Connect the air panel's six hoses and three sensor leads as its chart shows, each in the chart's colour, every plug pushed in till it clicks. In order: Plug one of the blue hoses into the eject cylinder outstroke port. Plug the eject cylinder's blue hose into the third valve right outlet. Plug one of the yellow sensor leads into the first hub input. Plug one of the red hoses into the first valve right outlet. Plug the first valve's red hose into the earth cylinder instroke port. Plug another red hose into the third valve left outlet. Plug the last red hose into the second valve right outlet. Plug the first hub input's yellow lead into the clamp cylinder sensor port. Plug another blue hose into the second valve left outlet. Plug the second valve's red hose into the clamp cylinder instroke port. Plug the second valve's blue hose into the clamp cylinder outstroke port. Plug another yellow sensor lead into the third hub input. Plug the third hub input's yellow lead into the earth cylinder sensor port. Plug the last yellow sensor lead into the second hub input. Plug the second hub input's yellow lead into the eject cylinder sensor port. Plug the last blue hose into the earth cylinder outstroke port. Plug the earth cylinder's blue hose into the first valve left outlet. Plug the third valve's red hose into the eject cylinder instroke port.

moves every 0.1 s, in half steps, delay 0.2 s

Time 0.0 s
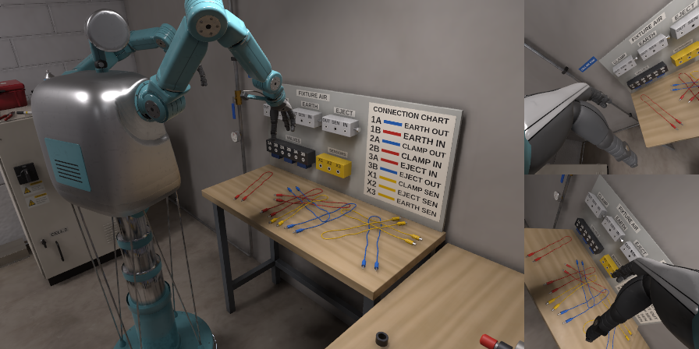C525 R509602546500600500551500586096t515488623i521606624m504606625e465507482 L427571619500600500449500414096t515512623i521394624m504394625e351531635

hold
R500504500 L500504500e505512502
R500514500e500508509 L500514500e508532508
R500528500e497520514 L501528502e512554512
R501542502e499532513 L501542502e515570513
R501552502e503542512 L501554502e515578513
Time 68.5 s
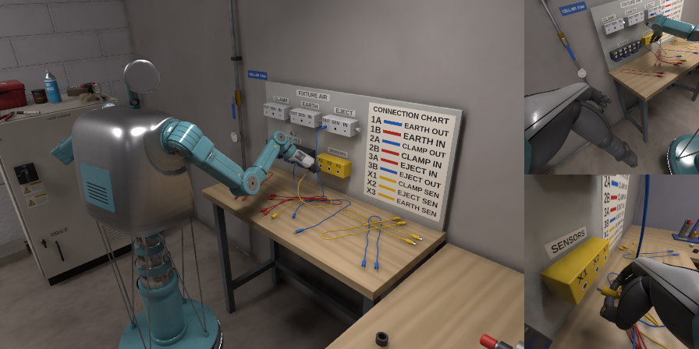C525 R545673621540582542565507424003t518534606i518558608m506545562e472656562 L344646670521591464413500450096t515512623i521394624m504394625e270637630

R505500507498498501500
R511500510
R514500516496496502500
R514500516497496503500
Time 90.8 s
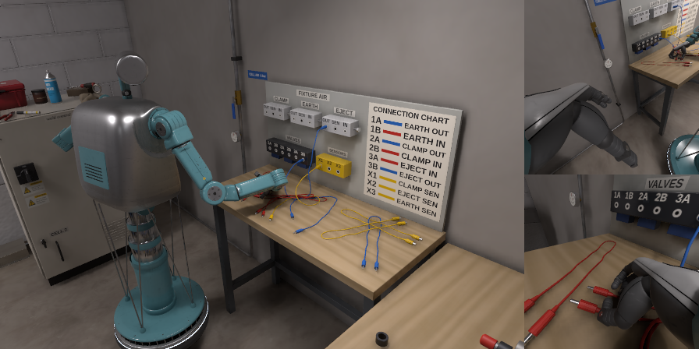C525 R488704629448582524543500590012t518527606i518566607m506543574e440666567 L321646716521591464413500450096t515512623i521394624m504394625e248637676

R497506499t499502499i500497499m500500499
R494506501t500506498i501494498m500500497
R487506501t500508497i501492497
R484504503m500500497
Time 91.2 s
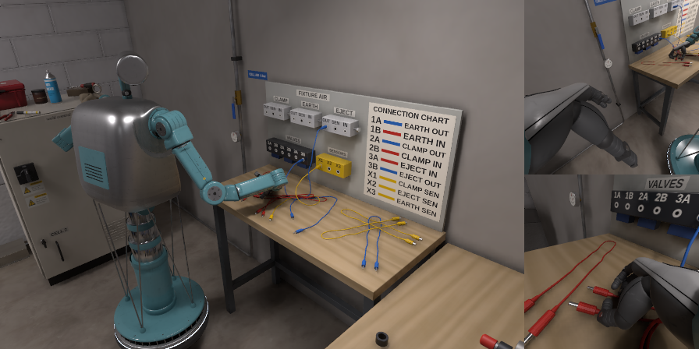C525 R488704629448582524543500590010t518528605i518563607m507543573e440666567 L321646716521591464413500450096t515512623i521394624m504394625e248637676

R486502504t500497502i499505502m500500502
Rt500494504
R496504502t499492504
Ri499503501
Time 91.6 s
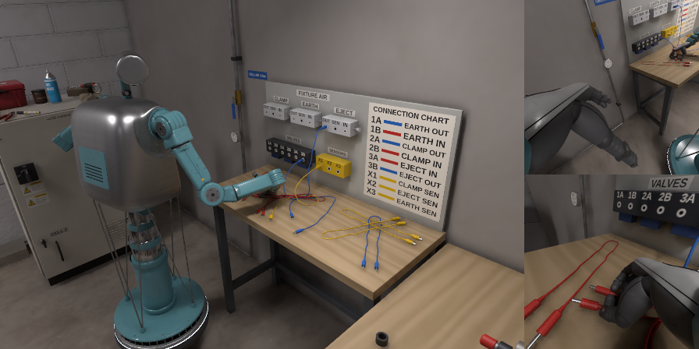C525 R486704629448582524543500590007t518531605i518563607m507543573e438667567 L321646716521591464413500450096t515512623i521394624m504394625e248637676

Rt499495502i500503501m500500501
Rt499498501i500500501
Rt499503501i500496501
Rt499504500
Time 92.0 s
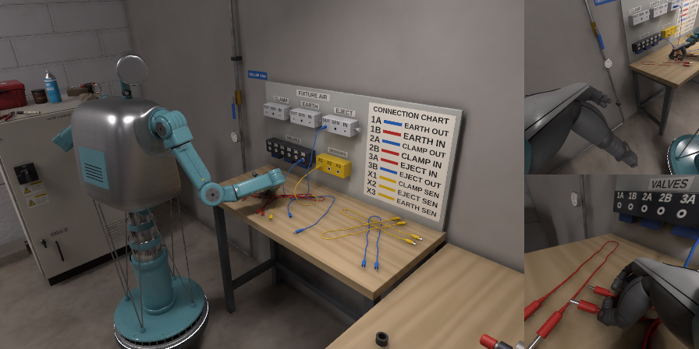C525 R486704629448582524543500590011t518528606i518565607m507543574e438667567 L321646716521591464413500450096t515512623i521394624m504394625e248637676

Ri500495500
Rt500504499i501495500
Ri501495500
Rt499503500i500495500
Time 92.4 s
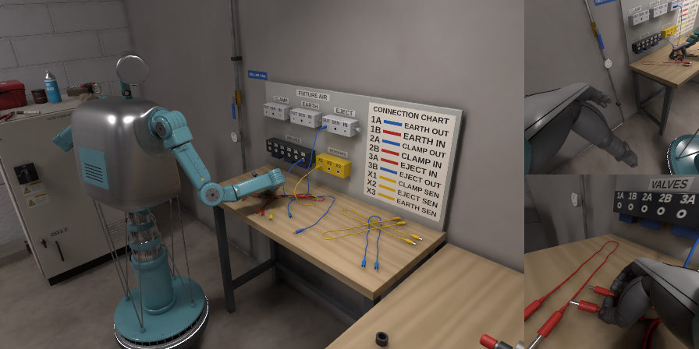C525 R486704629448582525543500590006t518531607i518560608m507543574e438667567 L321646716521591464413500450096t515512623i521394624m504394625e248637676

Rt499503500i500495500
Rt499503500i500496500
Rt499504500i500496500
Rt499502499i500498499
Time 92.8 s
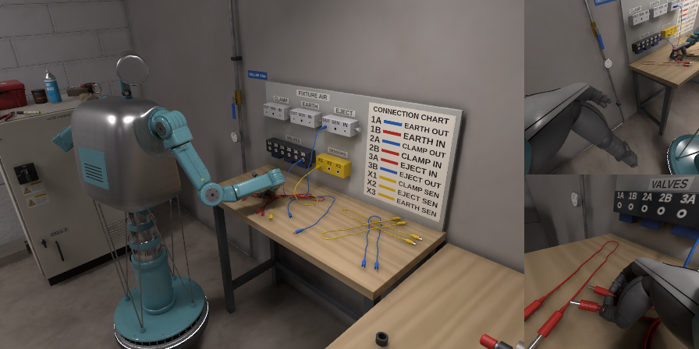C525 R486704629448582525543500590001t518534607i519555608m507543574e438667567 L321646716521591464413500450096t515512623i521394624m504394625e248637676

Rt500506497i501494497m500500497
Rt500510495i502491495
Rm500500497
Rm500500497
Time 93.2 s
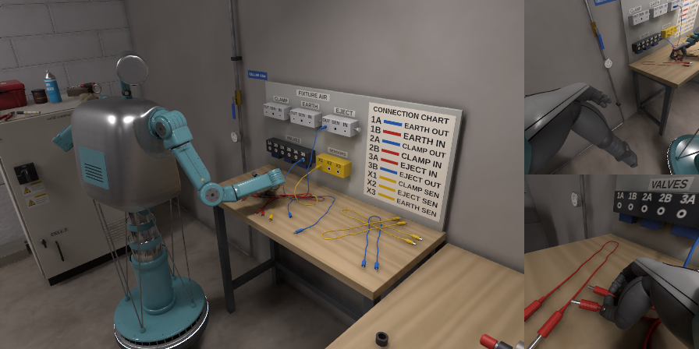C525 R486704629448582525543500590000t519534607i519555608m507543572e438667567 L321646716521591464413500450096t515512623i521394624m504394625e248637676

Rm500500497
hold
Rm500500497
Rt500509496i501491495
Rt499504498i500498497m500500501
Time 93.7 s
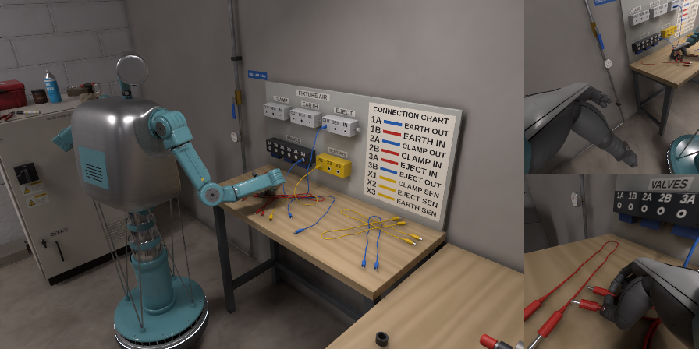C525 R486704629448582525543500590000t519534607i520555608m507543567e438667567 L321646716521591464413500450096t515512623i521394624m504394625e248637676

Rt499498500i499506499m500500506
Rt499494500i499510500
R500504500t499493501i498511501m499500505
Rt499493501i498509501
Rt498495501i498507500
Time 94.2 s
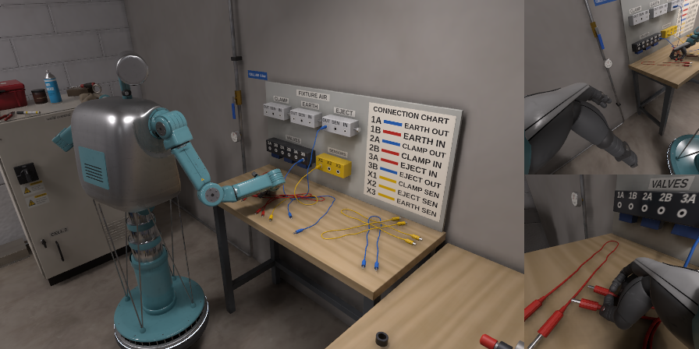C525 R486704629448582525543500590005t518532606i519561607m507543572e438667567 L321646716521591464413500450096t515512623i521394624m504394625e248637676

Rt498496501
hold
Rt499502500i500497500m500500499
R499504498t500506498i501492498m501500497
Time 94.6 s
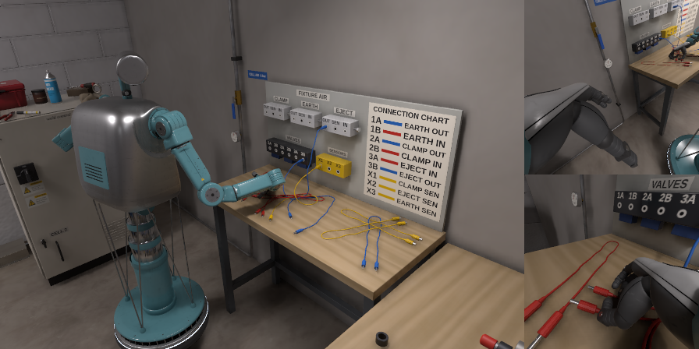C525 R486704629448582525543500590013t518527606i517568607m506543574e438667567 L321646716521591464413500450096t515512623i521394624m504394625e248637676

R499500498t500509497i501490497
R498496501i501493498m500500497
R493494503t499496502i499504502m500500502
R487494506t499492503i499506503
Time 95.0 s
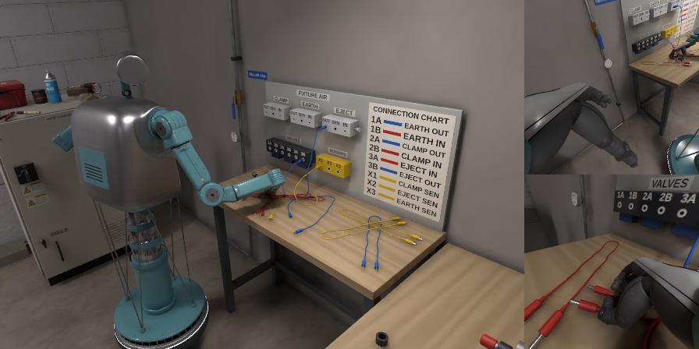C525 R485704629448582524543500590004t518533604i518560605m507543571e437667566 L321646716521591464413500450096t515512623i521394624m504394625e248637676

R485498506t499491503
R485504505m500501502
R490510502t500497501
R496514500
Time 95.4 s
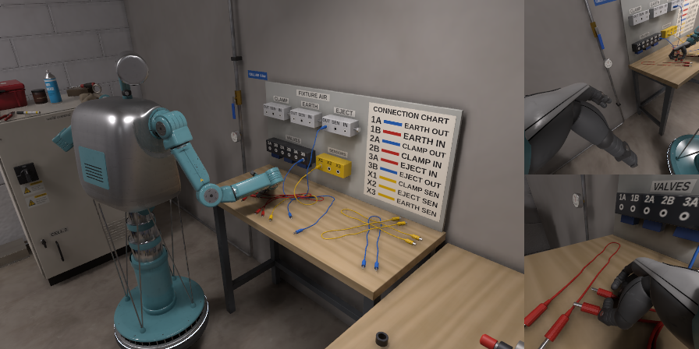C525 R483703630448582524543500590012t517527606i518565608m507543573e435668566 L321646716521591464413500450096t515512623i521394624m504394625e248637676

R498512501
Rt500499500
Rt499500500
hold
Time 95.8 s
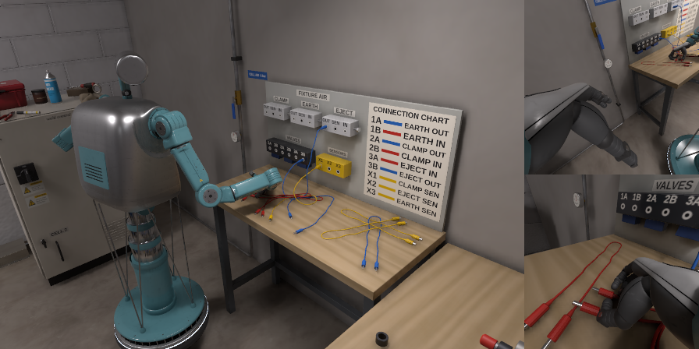C525 R483704630448582524543501590014t518526606i518566608m506544574e436668566 L321646716521591464413500450096t515512623i521394624m504394625e248637676

Rt498500501i500498500
Rt499504501i500495500
hold
Rt499504501i500495500
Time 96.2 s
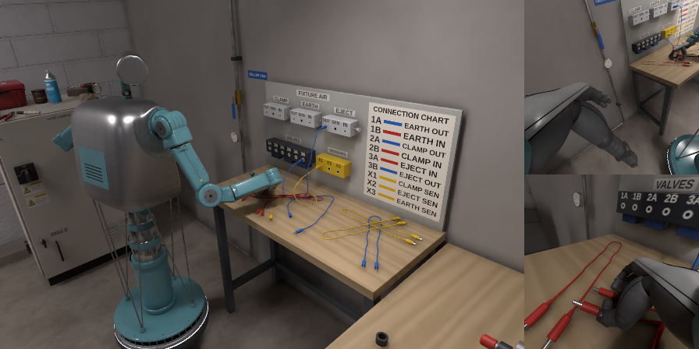C525 R483704630448582524543501590013t518527606i518565608m506544574e436668566 L321646716521591464413500450096t515512623i521394624m504394625e248637676

Rt499503501i500495500
R496508500i501495500
Rt499503500i501495500
Rt499503500i500497500
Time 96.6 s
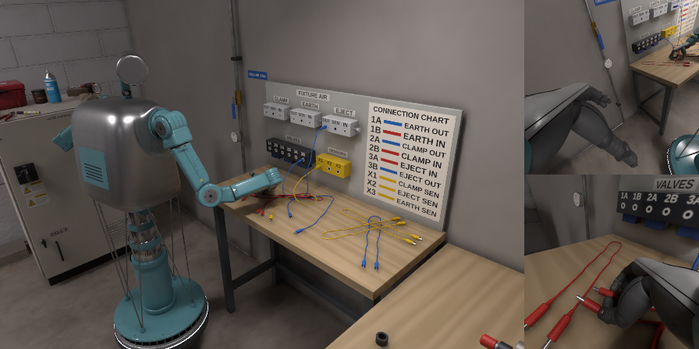C525 R483704630448582524543501590005t518532606i518558608m507544574e435668566 L321646716521591464413500450096t515512623i521394624m504394625e248637676

Rt499501499i500498498m500500499
Rt500504498i501495496m500500497
Rt501508497i502491495
Rm500500497
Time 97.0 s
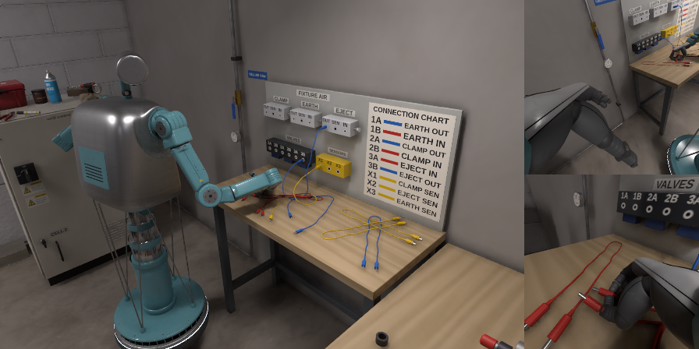C525 R482704630448582524543501590002t518533606i519556608m507544574e435668566 L321646716521591464413500450096t515512623i521394624m504394625e248637676

Rm500500497
Rm500500497
Rm500500497
hold
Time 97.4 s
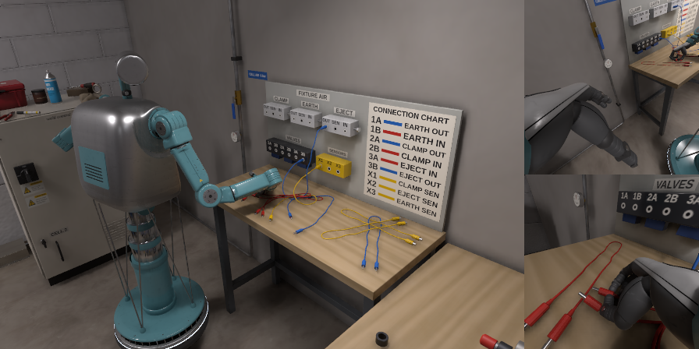C525 R482704630448582524543500590001t519534606i519556608m507544570e435668566 L321646716521591464413500450096t515512623i521394624m504394625e248637676

Rm500500497
hold
Rm500500497
hold
Rm500501497
R498504501t500509496i501490495
R500498500
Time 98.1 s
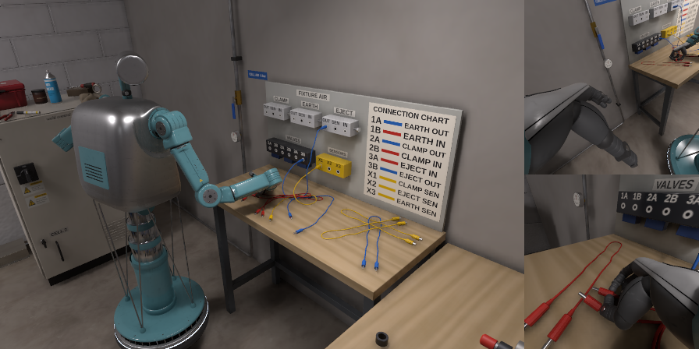C525 R482704630448582524543500590001t519534606i519556608m507544564e435668566 L321646716521591464413500450096t515512623i521394624m504394625e248637676

R502492499
R505484498502500504500i502490494
R509476496504500509500
R513466494507502512500
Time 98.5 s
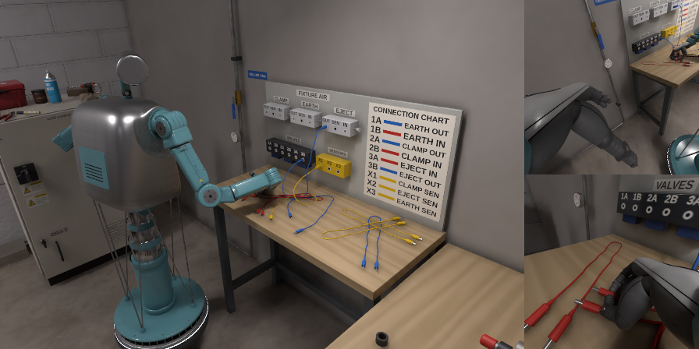C525 R482703630448582524543500590001t518534606i518556608m507545563e436668566 L321646716521591464413500450096t515512623i521394624m504394625e248637676

R516456493508504514500
R519446494510508518500
R520438496508512518500e515494509
R515430500507518516500
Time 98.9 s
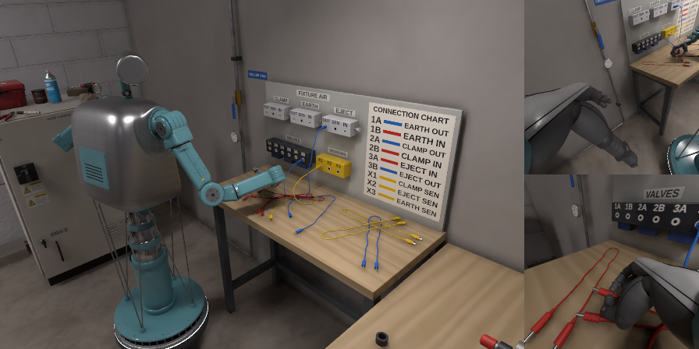C525 R485695629441575529544500590001t518534606i518556608m507545563e440666566 L321646716521591464413500450096t515512623i521394624m504394625e248637676

R509422505507524512500
R503416507506530508500
R501414513503536507500
R499416522503538507500
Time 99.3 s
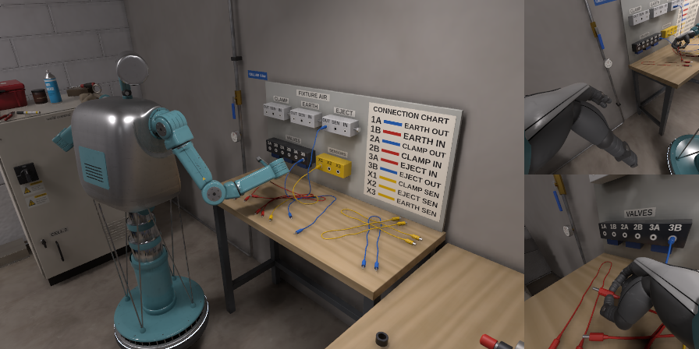C525 R488679630439567542557500582001t518534606i518556608m507545563e439667567 L321646716521591464413500450096t515512623i521394624m504394625e248637676

R497420534505536507500
R499426542504536505500e490510533
R499434553504536505500
R499442564504538505500
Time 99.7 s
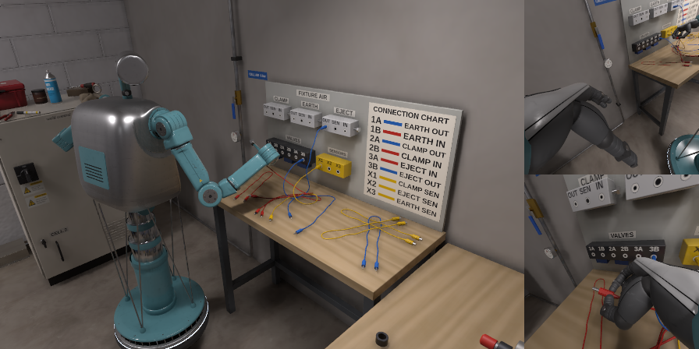C525 R488662636450563559577502564001t518534606i518556608m507545563e436668570 L321646716521591464413500450096t515512623i521394624m504394625e248637676

R499448572506538504500
R501450576506538504500
R501450578506536504500
R500450579505536502500e508492558
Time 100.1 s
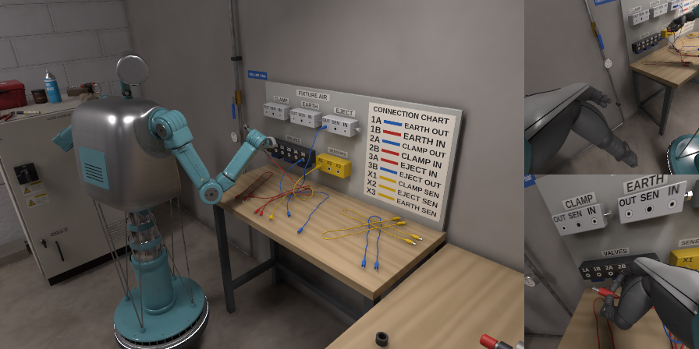C525 R489650650466560572591503541001t518534606i518556608m507545563e435670581 L321646716521591464413500450096t515512623i521394624m504394625e248637676

R499454577505538502500e510488548
R498464571505538502500e512488538
R498480566505538502500e507492532
R499504557505538502500e495498524
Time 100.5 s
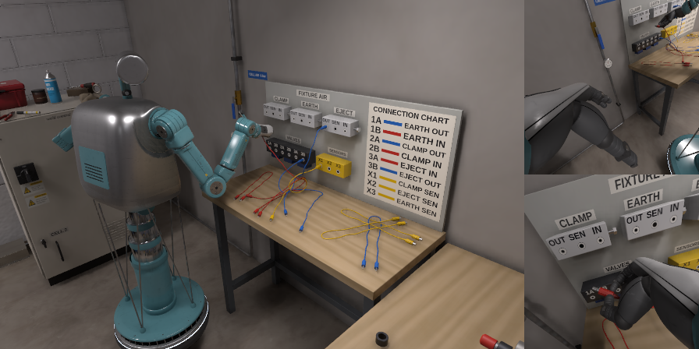C525 R490640667485557581599504515001t518534606i519556608m507545563e438667592 L321646716521591464413500450096t515512623i521394624m504394625e248637676

R499526546507538501500e480506515
R496548537506536499500e474512500
R497564528503536501500e479512492
R500570520499536503500e487506490
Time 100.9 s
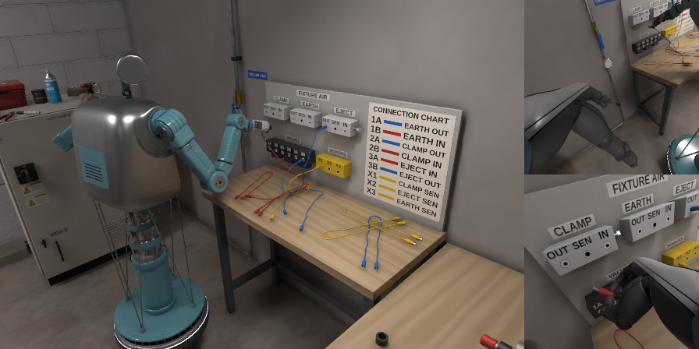C525 R490642678507553584599505488001t518534606i519556608m507545563e435668596 L321646716521591464413500450096t515512623i521394624m504394625e248637676

R501568513495534504500e497502499
R505560507492532508500e505496511
R507550501489532509500e511492521
R508538499483530512500e518484531
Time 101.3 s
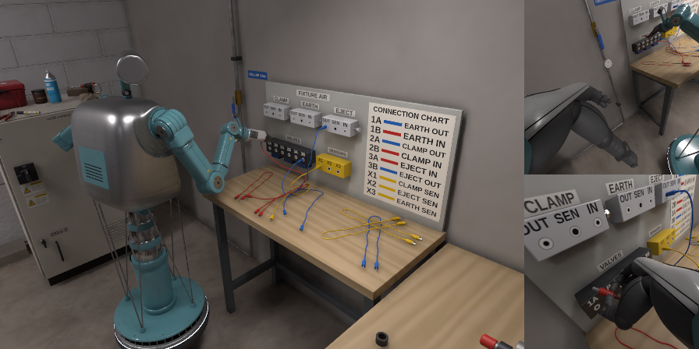C525 R491656682526555579593507464001t518534606i519556608m507545563e434669596 L321646716521591464413500450096t515512623i521394624m504394625e248637676

R509532496480528515500e522480536
R510528493479528516500e522478541
R510528493479528516500e511480545
R511528495480526515500e503480547
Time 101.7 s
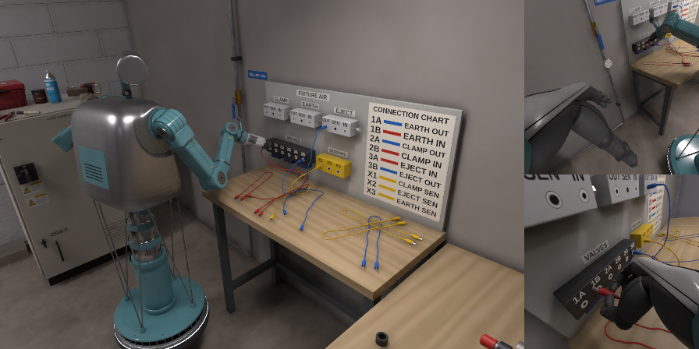C525 R493664681537566565582509444001t518534606i519556608m507545563e438665603 L321646716521591464413500450096t515512623i521394624m504394625e248637676

R509524496482524514500
R507520497485520511500
R505516498489516509500
R505512498492510506500
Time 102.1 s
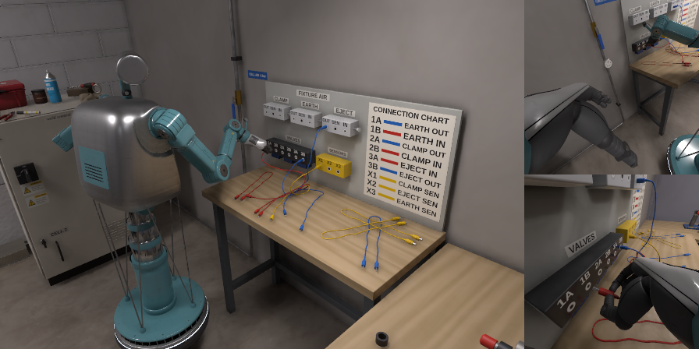C525 R495670679540578548570508429001t518534606i519556608m507545563e438661611 L321646716521591464413500450096t515512623i521394624m504394625e248637676

R504506498495506504500
hold
hold
hold
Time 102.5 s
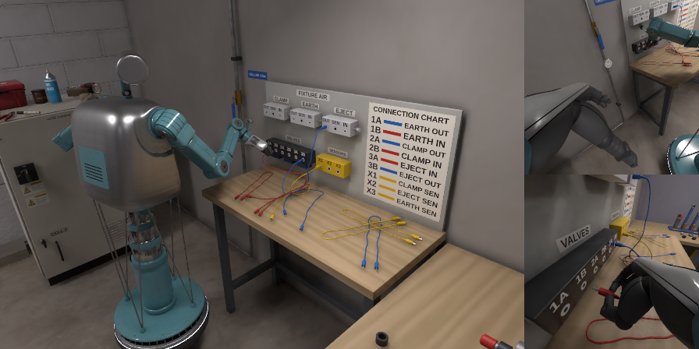C525 R496672678540582542564507424001t518534606i519556608m507545563e438660614 L321646716521591464413500450096t515512623i521394624m504394625e248637676

hold
R507502506498502501500
R512502512496502502500
R515500513496502502500
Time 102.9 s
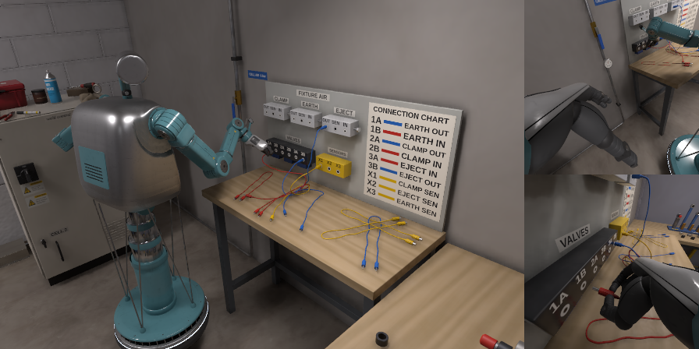C525 R496673678540582541564507424001t518534606i519556608m507545563e438659615 L321646716521591464413500450096t515512623i521394624m504394625e248637676

R514500511
R511500510
R508500509
R508500508499500503500
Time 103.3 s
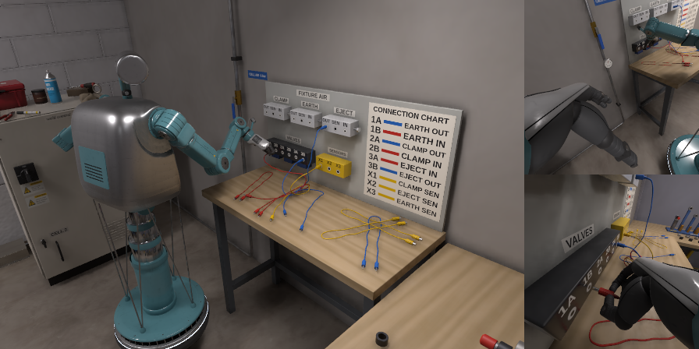C525 R499673681540583539563506423001t518534606i519556608m507545563e440656618 L321646716521591464413500450096t515512623i521394624m504394625e248637676

R507500506497500503500
hold
hold
hold
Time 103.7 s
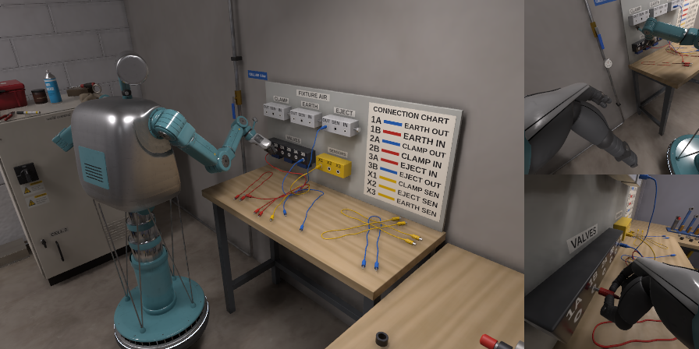C525 R501673682538584538563506423001t518534606i519556608m507545563e440655620 L321646716521591464413500450096t515512623i521394624m504394625e248637676

R504500505
R508498508
R510498509
R510498509
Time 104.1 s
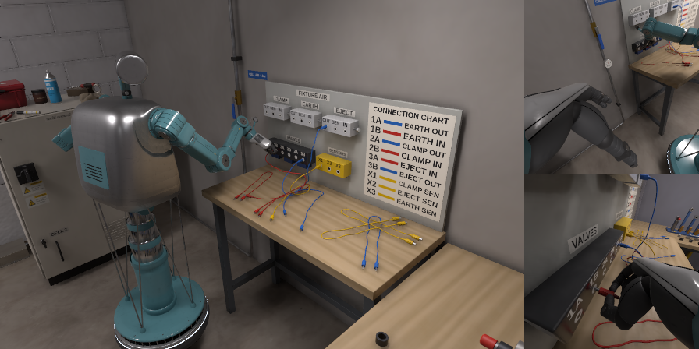C525 R501673682538584538563506423001t517534606i519556608m507545563e440655620 L321646716521591464413500450096t515512623i521394624m504394625e248637676

hold
hold
R504500505
hold
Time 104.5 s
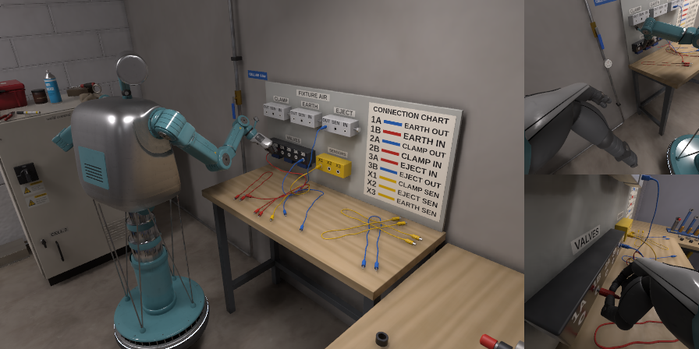C525 R502673683538584538563506423001t517535606i518556608m507545563e441654621 L321646716521591464413500450096t515512623i521394624m504394625e248637676

hold
R502500504t501505498i501494497
R500500500t500499500i500499500
Ri500501500
Rt500498500i500502500
Rt500498500i500502500
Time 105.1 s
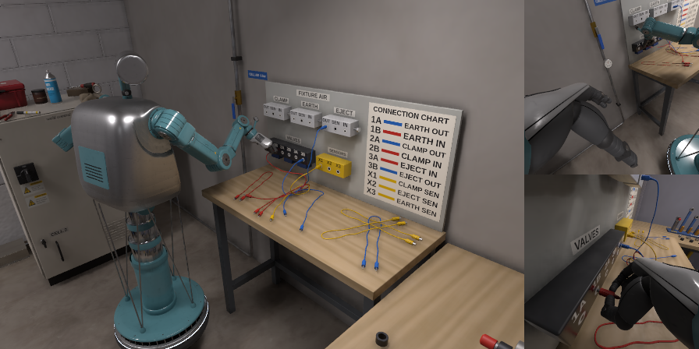C525 R502672683538584538563506423003t517533606i518557609m507545563e441654620 L321646716521591464413500450096t515512623i521394624m504394625e248637676

Rt500497500i500503499
R500502500t500496500i500504500
Rt500499500i499505500m500499503
Ri499503500m500499507
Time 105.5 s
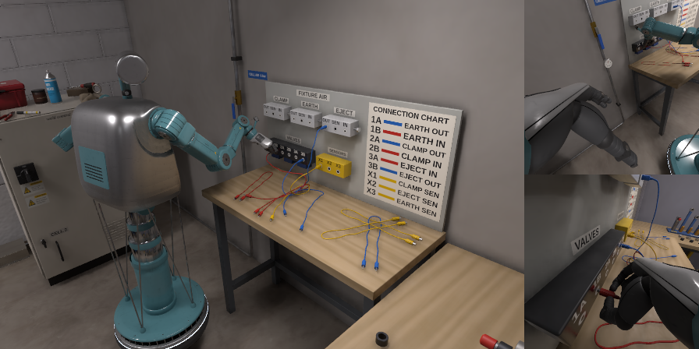C525 R502673683538584538563506423008t517530606i518560608m507545563e441654620 L321646716521591464413500450096t515512623i521394624m504394625e248637676

Rt501501500m500498507
R499502498m500499507
Rm500500505
hold
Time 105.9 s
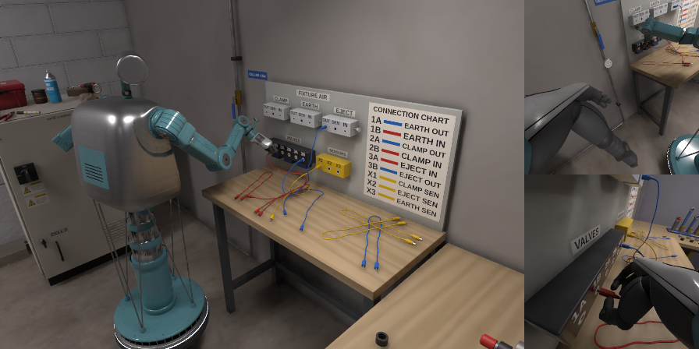C525 R502673683538584538563506423008t517530606i518563608m507543570e441654620 L321646716521591464413500450096t515512623i521394624m504394625e248637676

hold
R504500505m500500501
R508500508500498500500
hold
